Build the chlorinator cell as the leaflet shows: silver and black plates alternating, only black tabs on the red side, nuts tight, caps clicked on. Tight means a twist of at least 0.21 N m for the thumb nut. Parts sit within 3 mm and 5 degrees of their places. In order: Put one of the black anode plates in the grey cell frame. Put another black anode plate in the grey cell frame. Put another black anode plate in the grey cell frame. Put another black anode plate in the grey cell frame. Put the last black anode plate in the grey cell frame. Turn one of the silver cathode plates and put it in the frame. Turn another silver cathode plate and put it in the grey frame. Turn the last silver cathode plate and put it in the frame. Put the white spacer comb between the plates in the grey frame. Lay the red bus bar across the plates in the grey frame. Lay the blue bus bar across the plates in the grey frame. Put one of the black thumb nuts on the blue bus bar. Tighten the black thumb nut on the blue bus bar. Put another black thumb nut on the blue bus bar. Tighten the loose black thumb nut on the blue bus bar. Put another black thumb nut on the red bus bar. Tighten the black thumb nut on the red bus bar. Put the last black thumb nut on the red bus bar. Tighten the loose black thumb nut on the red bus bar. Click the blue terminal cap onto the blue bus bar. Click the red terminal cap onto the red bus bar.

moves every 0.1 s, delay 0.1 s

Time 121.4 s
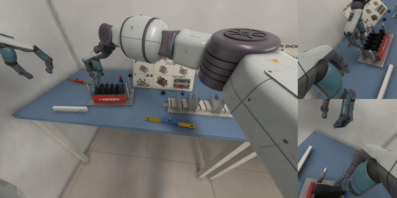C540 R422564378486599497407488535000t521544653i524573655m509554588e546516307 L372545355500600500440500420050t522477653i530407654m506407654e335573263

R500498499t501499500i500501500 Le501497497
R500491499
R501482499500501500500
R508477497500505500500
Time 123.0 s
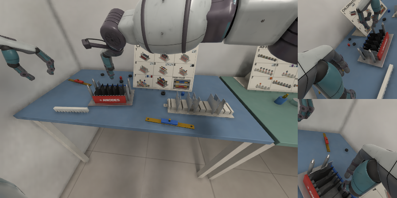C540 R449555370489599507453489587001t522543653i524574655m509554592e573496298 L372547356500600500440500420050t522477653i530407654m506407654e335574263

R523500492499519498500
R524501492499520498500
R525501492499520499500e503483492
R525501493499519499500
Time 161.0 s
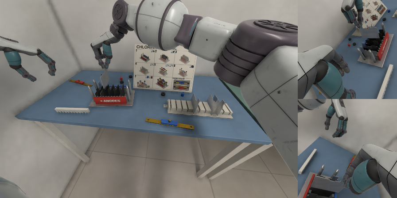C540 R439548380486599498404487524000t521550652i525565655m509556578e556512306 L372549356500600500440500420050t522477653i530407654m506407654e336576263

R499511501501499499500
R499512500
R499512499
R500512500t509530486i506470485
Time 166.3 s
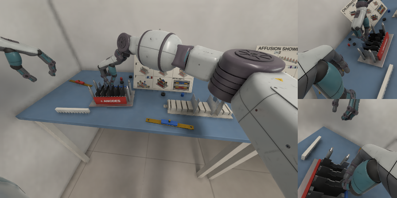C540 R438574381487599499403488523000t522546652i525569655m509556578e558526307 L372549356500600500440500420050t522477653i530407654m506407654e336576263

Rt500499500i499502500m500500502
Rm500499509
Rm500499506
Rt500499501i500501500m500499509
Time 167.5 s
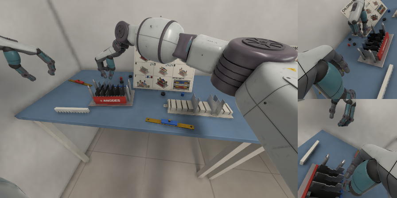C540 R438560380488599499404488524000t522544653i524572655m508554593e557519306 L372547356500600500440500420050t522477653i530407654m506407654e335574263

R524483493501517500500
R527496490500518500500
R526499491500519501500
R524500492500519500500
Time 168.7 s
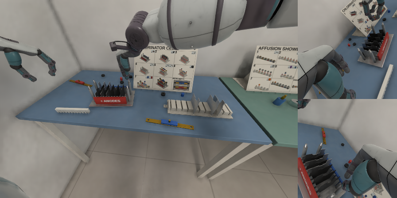C540 R468557371492599507448489585000t522544653i524572655m508554593e584484289 L372549356500600500440500420050t522477653i530407654m506407654e336576263

R525499491500519499500e517507495
R525499492500519499500e515510497
R525500493499519499500
R525502493499519499500
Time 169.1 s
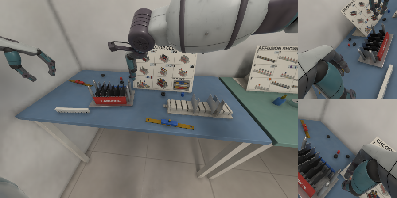C540 R479556368494599510473489596000t522544653i524572655m508554593e592486287 L372549356500600500440500420050t522477653i530407654m506407654e336576263

R524500493499519499500e506498496
R523501491499519499500e507507500
R523501491499519499500e506508501
R523501492499519498500
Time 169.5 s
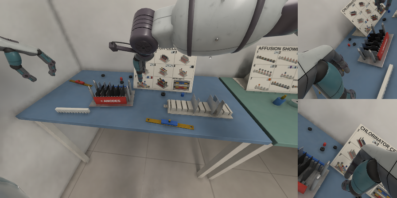C540 R489557365496599510499490599000t522544653i524572655m508554593e596488285 L372549356500600500440500420050t522477653i530407654m506407654e336576263

R524501492499519498500
R523501491499519499500
R523500491499519499500
R524499492499519499500e497490496
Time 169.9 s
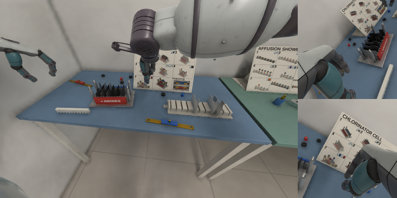C540 R499558361499599510526490596000t522544653i524572655m508554593e598487284 L372550356500600500440500420050t522477653i530407654m506407654e336576263

R524500493498519498500
R524501492498519499500
R524500492498519499500e499493497
R525501492499519499500
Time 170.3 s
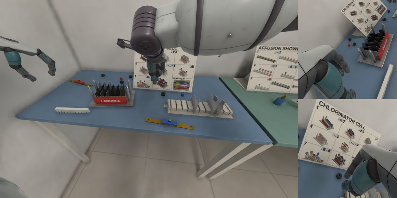C540 R509557358502600509551491586000t522544653i524572655m508554593e598484282 L372549356500600500440500420050t522477653i530407654m506407654e336576263

R525501492499519499500
R524501491498519499500
R524501492498519499500e499496498
R524501492498519499500
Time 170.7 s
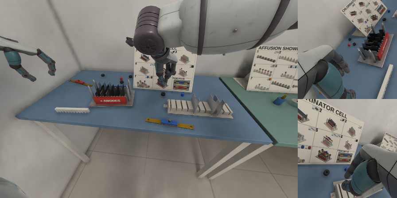C540 R519557354504600508572492569000t522544653i524572655m508554593e598482281 L372549356500600500440500420050t522477653i530407654m506407654e336576263

R523501492498519499500e498492497
R524501492498519499500e497489496
R524501492498519500500
R525502491499519500500
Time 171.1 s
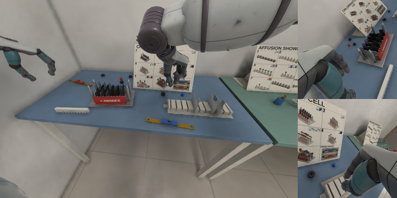C540 R529557351506600505588492548000t522544653i524572655m508554593e598479279 L372548356500600500440500420050t522477653i530407654m506407654e336575263

R525502492499519500500e504500498
R524502492498519500500
R524501492498519500500
R524502492498519499500
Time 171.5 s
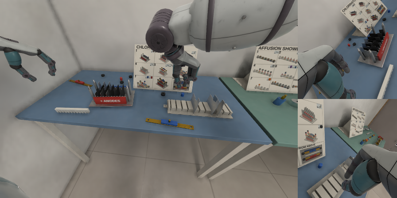C540 R540558348506600503597493523000t522544653i524572655m508554593e601480278 L372549356500600500440500420050t522477653i530407654m506407654e336576263

R525501492499519499500e503497496
R524501493499519500500e499488493
R524500493499519500500e500487492
R524500493499519500500
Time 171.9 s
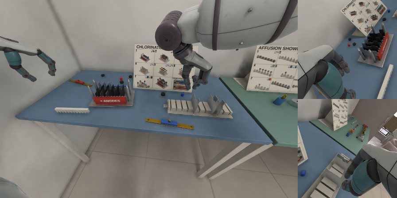C540 R550558344507600501600493496000t522544653i524572655m508554593e603478276 L372549356500600500440500420050t522477653i530407654m506407654e336576263

R524505493499518500500e504498495
R523513494499517501500e501494495
R517518495499513500500e498494498
R508519498
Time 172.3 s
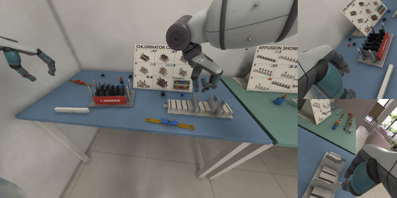C540 R559561341506600498595494471000t522544653i524572655m508554593e604476273 L372549356500600500440500420050t522477653i530407654m506407654e336576263

R501517499
hold
R500501500500500500500
hold
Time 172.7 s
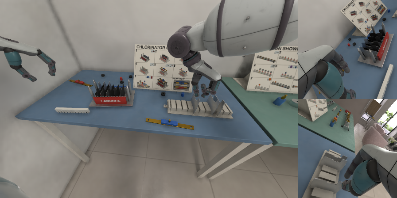C540 R561567341506600497595493468000t522544653i524572655m508554593e604478274 L372549356500600500440500420050t522477653i530407654m506407654e336576263

hold
hold
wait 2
R500501500
R500504499
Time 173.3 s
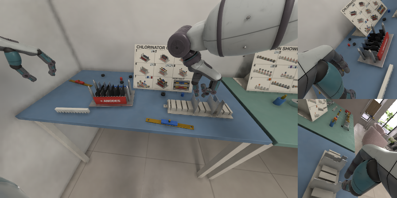C540 R561567341506600498595493468000t522544653i524572655m508554593e604478274 L372549356500600500440500420050t522477653i530407654m506407654e336576263

R500506499
R500506500
R500506500
R500506500
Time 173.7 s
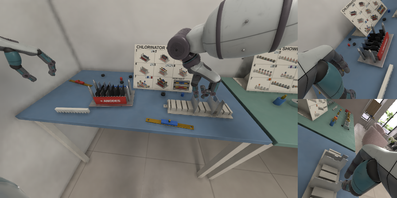C540 R560569341506600498595493468000t522544653i524572655m508554593e604479275 L372549356500600500440500420050t522477653i530407654m506407654e336576263

R500506500
R500506500
R500507500
R500507500
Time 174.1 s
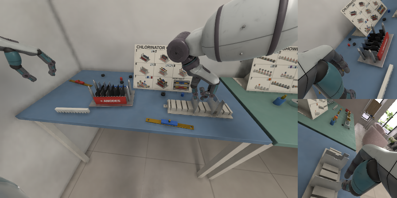C540 R561571341506600497595493468000t522544653i524572655m508554593e604480276 L372549356500600500440500420050t522477653i530407654m506407654e336576263

R500506500
R500506500
R500505500e498500501
R500503500
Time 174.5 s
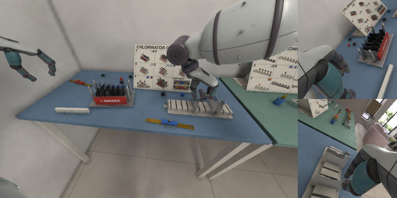C540 R561574341506600497595493468000t522544653i524572655m508554593e604481276 L372549356500600500440500420050t522477653i530407654m506407654e336576263

hold
hold
R501500500
hold
Rt500501500i500501500
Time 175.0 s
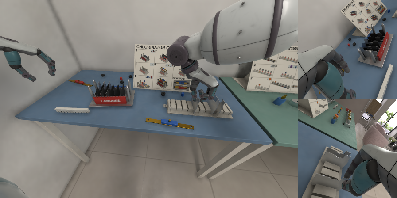C540 R561574341506600498595493468000t522544653i524572655m508554593e604481276 L372549356500600500440500420050t522477653i530407654m506407654e336576263

Rt500504500i500497500
Rt499505500i500496500
Rt499505500
Rt500505500i501496500
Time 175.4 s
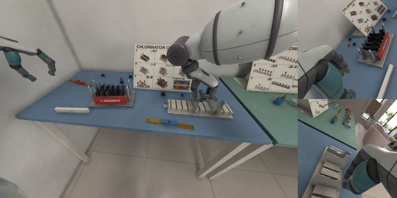C540 R561574341506600498595493468000t521548653i524570655m508554593e604481276 L372549356500600500440500420050t522477653i530407654m506407654e336576263

Ri500496500
Rt501507498i501493498m500500499
Rt502519492i503481492m500500496
Rt504530485i506471485
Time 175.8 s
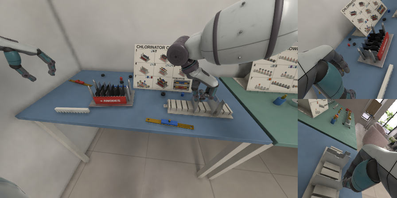C540 R561574341506600498595493468000t521550654i525568655m508555592e604481276 L372549356500600500440500420050t522477653i530407654m506407654e336576263

Rt504532484i506470484m500500496
R500498500i506470484m500500496
R500495500t505531486i506470485m500500496
R500491500m500500496
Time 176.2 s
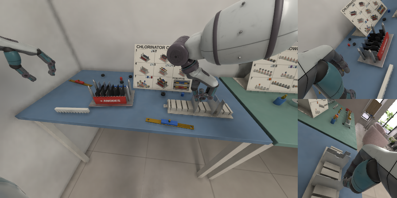C540 R561574341506600497595493468000t521552652i525567654m508555587e604481276 L372549356500600500440500420050t522477653i530407654m506407654e336576263

R500488500m501500496
R500484500
R500481500m500500496
R499473500
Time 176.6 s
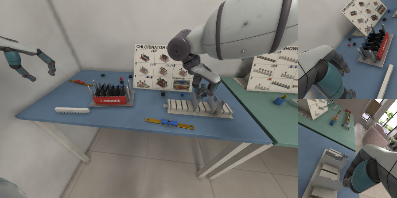C540 R561568341506600498595493468000t521552652i525567654m509555582e604479275 L372549356500600500440500420050t522477653i530407654m506407654e336576263

R499464499e497481490
R499457499m500501498
R499455499
R494462502500495500500
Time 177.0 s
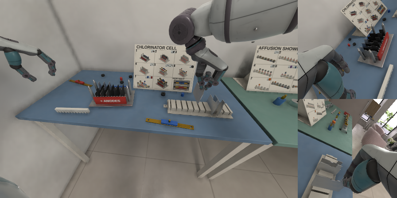C540 R560554341506600498595494468000t521552652i525567654m509555579e604472271 L372549356500600500440500420050t522477653i530407654m506407654e336576263

R487471506500489499500e491484494
R479483507500484499500
R476491508500481499500
R476497508501480500500
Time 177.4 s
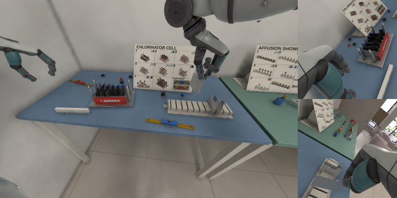C540 R555543343507600499598493484000t521552652i525567654m509556578e601466269 L372549356500600500440500420050t522477653i530407654m506407654e336576263

R477499507501480500500
R477500507501481500500e494496501
R476500508501481500500
R476499508501481500500
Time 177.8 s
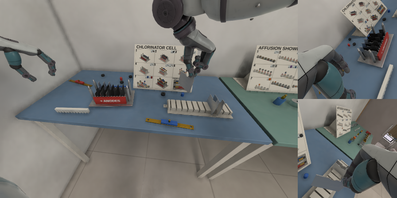C540 R545542346508600501599492512000t521552652i525567654m509556578e597465270 L372549356500600500440500420050t522477653i530407654m506407654e336576263

R477499507501480500500
R477499507501480500500e498499500
R476500507501481501500
R476500507501481501500
